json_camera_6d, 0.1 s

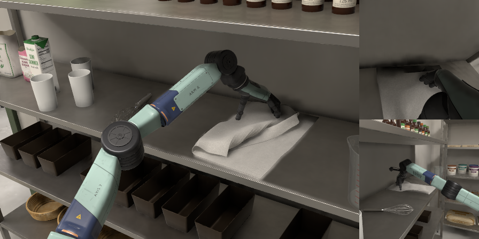R 249 -17 1347, 9 84 53, 99 -16 7, 96, tips 16 -13 123, 21 106 124, 4 107 125, -13 107 122, -28 105 102. Camera 640, -8 -88 -46
{"arm": {"position": [0.249, -0.017, 1.347], "rotation": [-0.143, -0.517, 0.844, 0.985, -0.156, 0.072], "gripper": 0.096, "thumb": [0.016, -0.013, 0.123], "index": [0.021, 0.106, 0.124], "middle": [0.004, 0.107, 0.125], "ring": [-0.013, 0.107, 0.122], "little": [-0.028, 0.105, 0.102]}}

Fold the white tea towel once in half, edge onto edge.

{"arm": {"position": [0.231, 0.005, 1.322], "rotation": [-0.055, -0.524, 0.850, 0.995, -0.099, 0.004], "gripper": 0.096, "thumb": [0.015, -0.011, 0.124], "index": [0.021, 0.106, 0.124], "middle": [0.004, 0.106, 0.125], "ring": [-0.013, 0.107, 0.121], "little": [-0.028, 0.104, 0.102]}}
